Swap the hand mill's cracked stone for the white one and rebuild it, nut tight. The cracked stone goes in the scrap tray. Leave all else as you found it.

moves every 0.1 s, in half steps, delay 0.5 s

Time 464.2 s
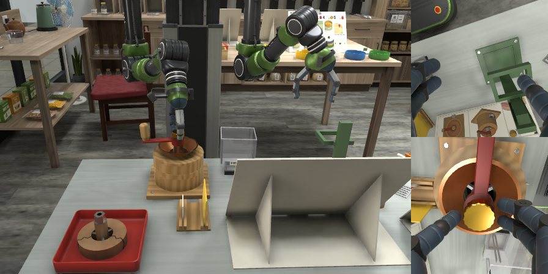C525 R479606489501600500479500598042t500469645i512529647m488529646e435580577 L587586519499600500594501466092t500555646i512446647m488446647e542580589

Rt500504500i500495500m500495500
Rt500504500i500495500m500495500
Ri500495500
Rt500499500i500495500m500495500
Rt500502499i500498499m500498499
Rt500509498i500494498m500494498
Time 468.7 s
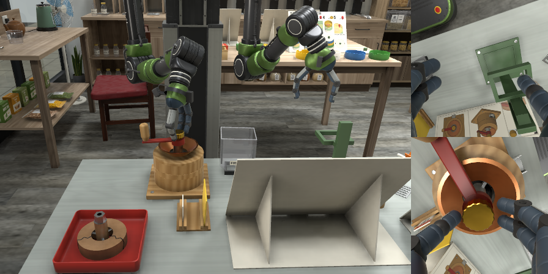C525 R479606489500600502528499596042t500470645i512529646m488529647e439579571 L587586520499600500594501466092t500555646i512446647m488446647e542580589

hold
hold
hold
Rt500504500i500495500m500495500
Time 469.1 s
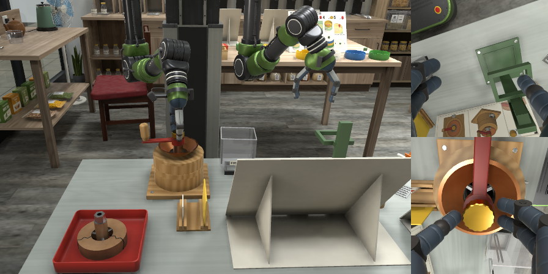C525 R479606489500600500481500598042t500470645i512529646m488529647e435580576 L587586520499600500594501466092t500555646i512446647m488446647e542580589

hold
Rt500504500m500495500
Rt500504500i500495500m500495500
Rt500499500i500495500m500495500
Rm500495500
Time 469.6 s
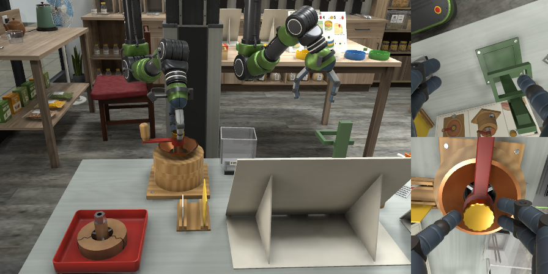C525 R479606489501600500479500598042t500470645i512529646m488529647e435580577 L587586519499600500594501466092t500555646i512446647m488446647e542580589

Ri500499500m500495500
Rt500504499i500498499m500498499
Rt500510498i500494498m500494498
Rt500512497i500492497m500493497
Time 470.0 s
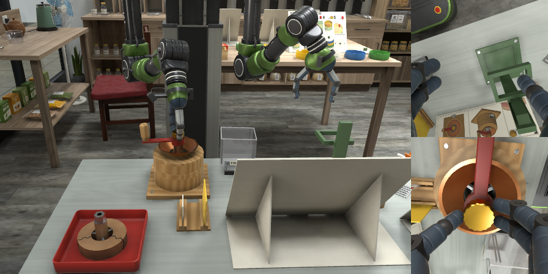C525 R479606489501600500479500598032t500474645i512523646m488523647e435580577 L587586519499600500594501466092t500555646i512446647m488446647e542580589

R499498502500506500500
R499498502500516500500i500492498m500492498
R499498502500532500500
R499498502500548500500
R499500502500560500500
R499500502500566500500
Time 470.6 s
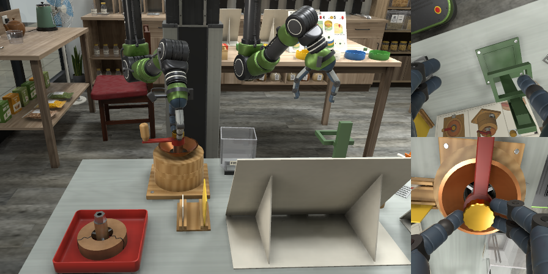C525 R479606489501600500479500598029t500475645i512521646m488520646e435580577 L587586519499600500594501466092t500555646i512446647m488446647e542580589

R499500502500570500500
R499498502500570500500
R499498502500570500500
R499498502500570500500
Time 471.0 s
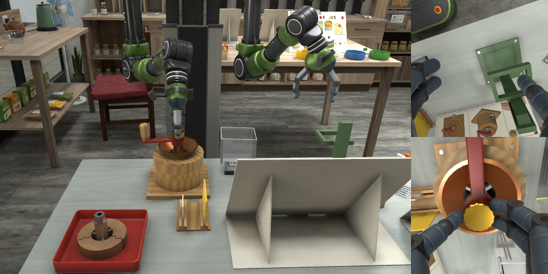C525 R479606489501600500499500600028t500475645i512520646m488520647e435580576 L587586520499600500594501466092t500555646i512446647m488446647e542580589

R499498502502568501500
R499498502502562501500
R498500503502554501500
R498500503500544500500
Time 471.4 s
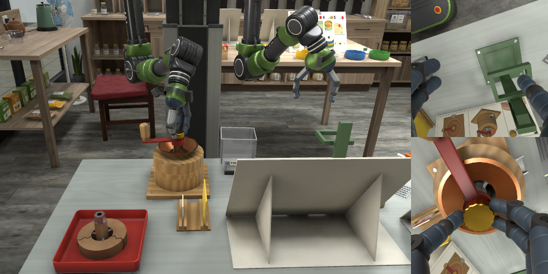C525 R479606489501600500539500592028t500475645i512520646m488520647e438579572 L587586519499600500594501466092t500555646i512446647m488446647e542580589

R498500503500532500500
hold
Rt500505499i500497499m500496499
Rt500499500i500501500m500499500
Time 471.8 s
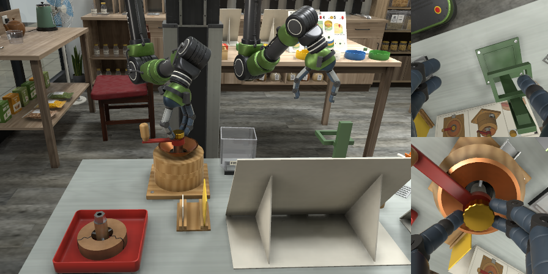C525 R479606489501600500571499571028t500475645i512520646m488520647e442578568 L587586519499600500594501466092t500555646i512446647m488446647e542580589

Rt500498500i500502500m500502500
Rt500497500i500503500m500503500
Rt500497500i500504500m500504500
R499498502t500496500i500504500m500504500
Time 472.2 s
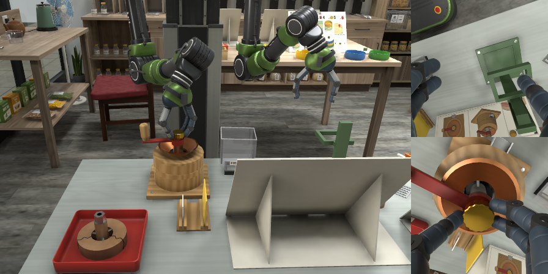C525 R479606489501600500582499557028t500475645i512520646m488520647e444578565 L587586519499600500594501466092t500555646i512446647m488446647e542580589

Rt500498500i500506500m500506500
Rt500500501
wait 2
R499498502500488500500
R499498502500466500500
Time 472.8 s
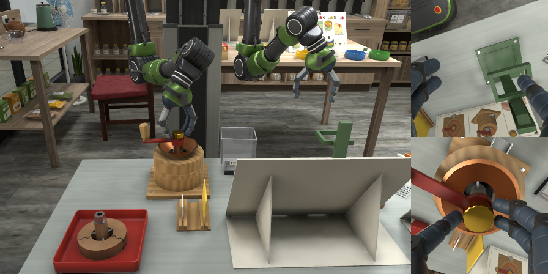C525 R479606489501600500582499557037t500471645i512524646m488524647e444578565 L587586520499600500594501466092t500555646i512446647m488446647e542580589

R497500501500436500500t500499500
R497500501500406500500
R496500502498384499500
R499498502498374499500
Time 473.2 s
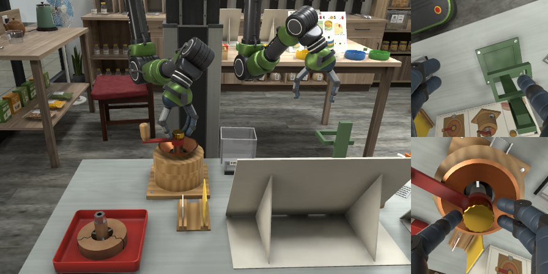C525 R479606489501600500582499557041t500470646i512528646m488529647e444578565 L587586520499600500594501466092t500555646i512446647m488446647e542580589

R499498502497382498500
R500498500497400498500
R497498501497430498500
R499498502497462498500
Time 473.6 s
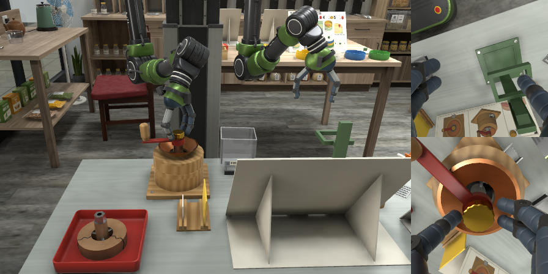C525 R479606489501600501553498585042t500470646i512529646m488529647e441579568 L587586520499600500594501466092t500555646i512446647m488446647e542580589

R499498502498484499500
hold
hold
hold
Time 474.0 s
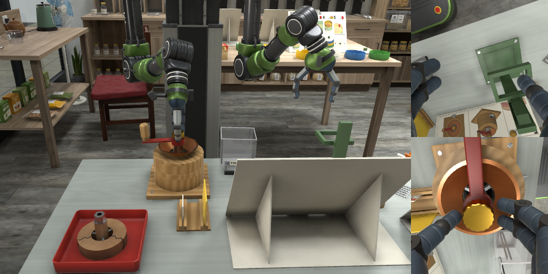C525 R479606489500600501490499600042t500470646i512529646m488529647e436580575 L587586520499600500594501466092t500555646i512446647m488446647e542580589

Rt500505500i500496501m500495500
Rt500506500
Ri500495500m500494500
Rt500506500i500494500m500494500
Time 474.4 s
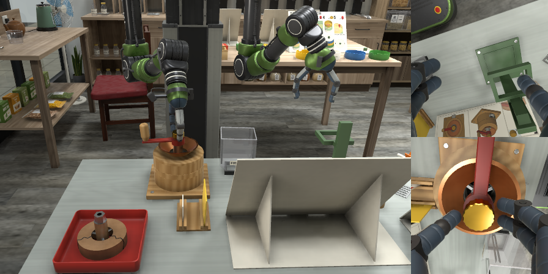C525 R479606489500600500479500598042t500470646i512529646m488529647e435580577 L587586520499600500594501466092t500555646i512446647m488446647e542580589

Rt500500499i500494500m500494500
Ri500494500m500494500
R498500503500502500500t500505499i500498499m500498499
R499500502500512500500t500512497i500495498m500495498
R500500500500524500500t500518495i500491497m500491497
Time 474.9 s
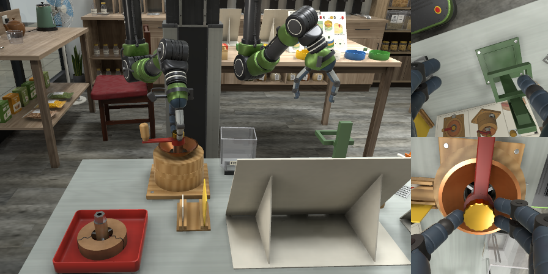C525 R479606489501600500479500598033t500474646i512525647m488524647e435580577 L587586519499600500594501466092t500555646i512446647m488446647e542580589

R499498502500542500500t500518494i500489496m500489496
R498498503500554500500
R498498503500564500500i500488496
R498498503500568500500
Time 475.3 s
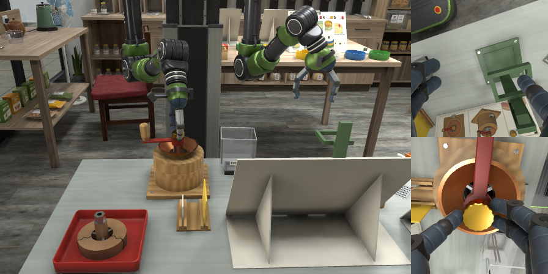C525 R479606489501600500480500598030t500474646i512521647m488520647e435580577 L587586520499600500594501466092t500555646i512446647m488446647e542580589

R498498503500570500500
R498498503499570502500
R498498503499572502500
R498498503500570500500
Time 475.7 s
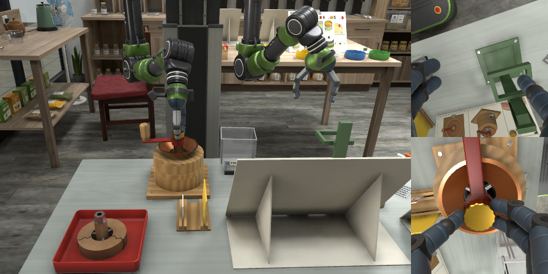C525 R479606489501600501504499600028t500476645i512521647m488520646e436580575 L587586519499600500594501466092t500555646i512446647m488446647e542580589

R498498503502566501500
R498498503502558501500
R498498503502550501500
R500498504500540500500
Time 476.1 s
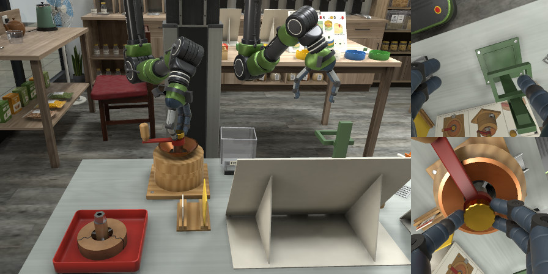C525 R479606489501600500543500590027t500476645i512521647m488520646e439579572 L587586519499600500594501466092t500555646i512446647m488446647e542580589

R500498504500524500500
Rt500512496i500491497m500492497
Rt500504499i500497499m500497499
Rt500499500i500501500m500501500
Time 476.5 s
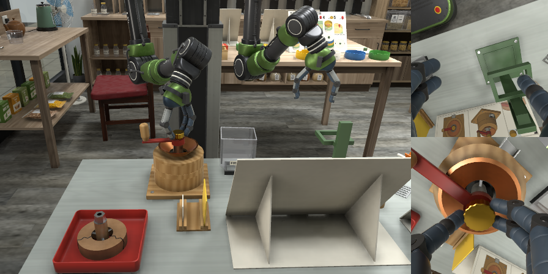C525 R479606489501600500573500568027t500476645i512521647m488520646e442578567 L587586519499600500594501466092t500555646i512446647m488446647e542580589

Rt500498500i500502500m500502500
R499498502500500500500t500497500i500503500m500503500
R499498502t500497500i500505500m500504500
Rt500495500i500506500m500507500
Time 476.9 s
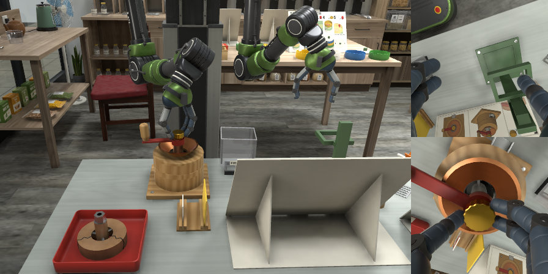C525 R479606489501600500582500557028t500476645i512521647m488520646e444578565 L587586519499600500594501466092t500555646i512446647m488446647e542580589

Rt500497500i500505500
Rt500499500
hold
R499500502500496500500
R499500502500476500500
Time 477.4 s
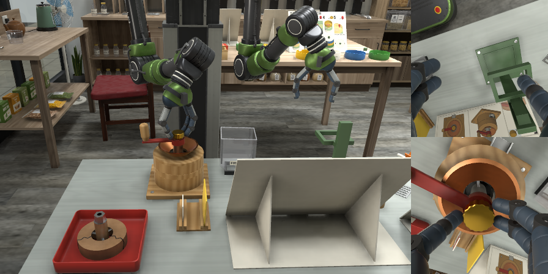C525 R479606489500600500582500557035t500472646i512524647m488523646e444578565 L587586520499600500594501466092t500555646i512446647m488446647e542580589

R499500502500452500500
R496498502500418500500
R496498502500394500500
R496498502498378499500
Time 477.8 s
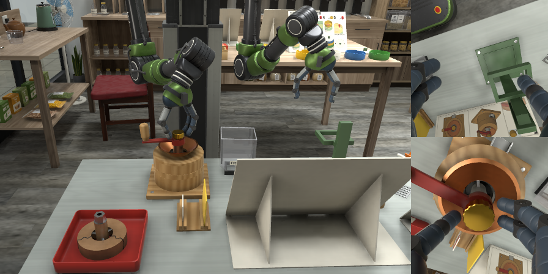C525 R479606489500600500582500557043t500469646i512529647m488529647e444578565 L587586520499600500594501466092t500555646i512446647m488446647e542580589

R496498502498376499500
R497498501497392498500
R500498500497414498500
R500498500497446498500
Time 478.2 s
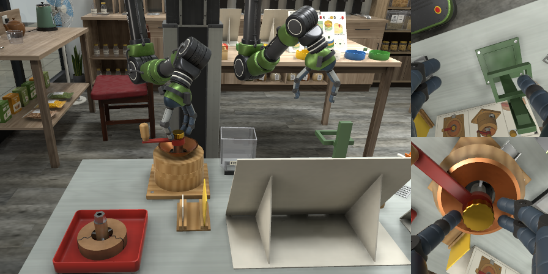C525 R479606489500600501560499580042t500470646i512529647m488529647e442578568 L587586519499600500594501466092t500555646i512446647m488446647e542580589

R499500502
hold
hold
hold
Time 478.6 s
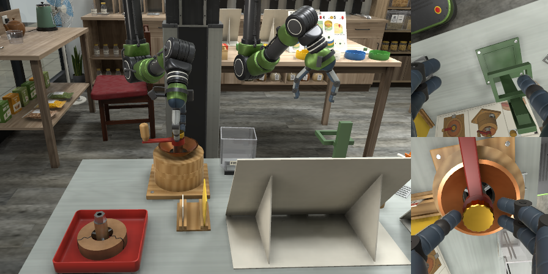C525 R479606489500600501496499600042t500470646i512529647m488529647e436580575 L587586520499600500594501466092t500555646i512446647m488446647e542580589

Rt500504500i500496500m500496500
Rt500505500i500495500m500495500
Rt500505500i500495500
Rt500505500i500495500m500495500
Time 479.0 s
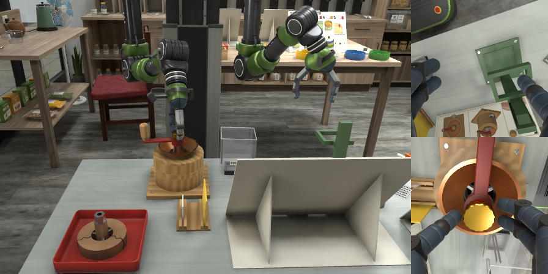C525 R479606489501600500479500598042t500470646i512529647m488529647e435580577 L587586519499600500594501466092t500555646i512446647m488446647e542580589

Rt500501500i500495500m500495500
Ri500495500m500495500
Ri500495500m500495500
Rt500502500i500499500m500499500
Rt500513496i500492497m500493497
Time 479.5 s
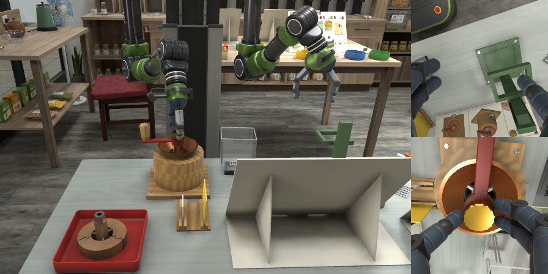C525 R479606489501600500479500598034t500474646i512524647m488525646e435580577 L587586519499600500594501466092t500555646i512446647m488446647e542580589

Rt500524490i500484493m500485494
Rt500531485i500478490m500478491
Rt500529486
R498498503500500500500t500528487i500478491
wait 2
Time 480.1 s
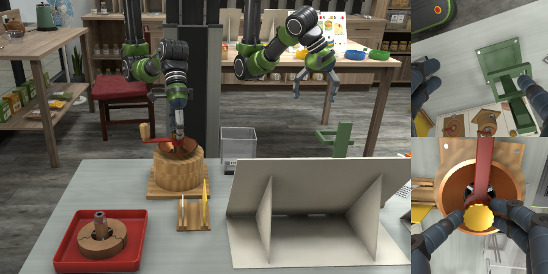C525 R479606489501600500479500598029t500475646i512520647m488520647e435580577 L587586520499600500594501466092t500555646i512446647m488446647e542580589

R498498503500508500500
R498498503500516500500
R500498504500522500500
R500498504500524500500
R500498504500524500500
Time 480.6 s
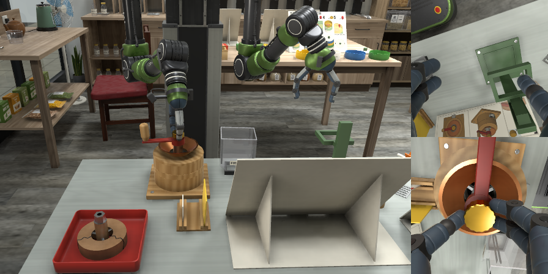C525 R479606489501600500479500598025t500477644i512520646m488520646e435580577 L587586519499600500594501466092t500555646i512446647m488446647e542580589

R498498503500524500500
R498498503500524500500
R498498503500524500500
R500498504498524499500
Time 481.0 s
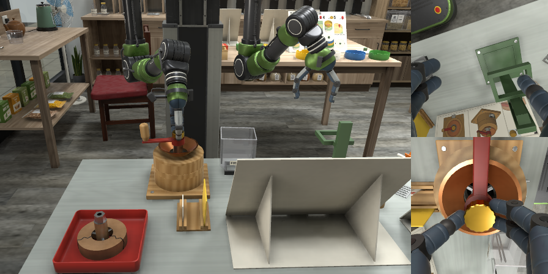C525 R479606489501600501488500599025t500477644i512520646m488520646e435580576 L587586519499600500594501466092t500555646i512446647m488446647e542580589

R500498504499524502500
R501498503500524500500
R501496503500524500500
R500498504500524500500
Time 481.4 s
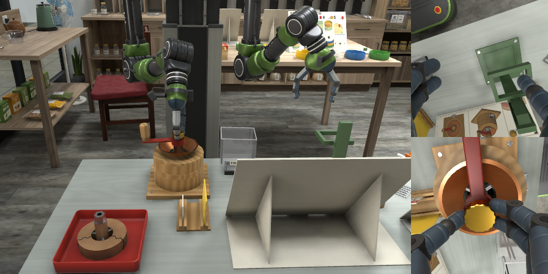C525 R479606489501600501501499600025t500477644i512520646m488520646e436580575 L587586519499600500594501466092t500555646i512446647m488446647e542580589

R498498503500524500500
R500498504500524500500
R500498504499524502500
R500498504499524502500
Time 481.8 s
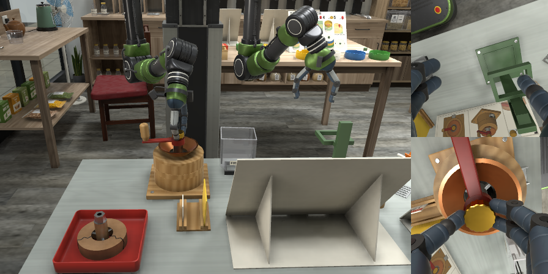C525 R479606489501600501515499599025t500477644i512520646m488520646e437580574 L587586519499600500594501466092t500555646i512446647m488446647e542580589

R500496504500524500500
R501496503500524500500
R501496503500524500500
R501498503500524500500
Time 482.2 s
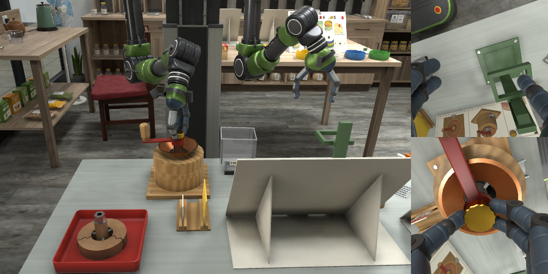C525 R479606489501600501529499596025t500477644i512519646m488520646e438579573 L587586519499600500594501466092t500555646i512446647m488446647e542580589

R501498503500524500500
R501498503500524500500
R501496503500524500500
R501496503500524500500
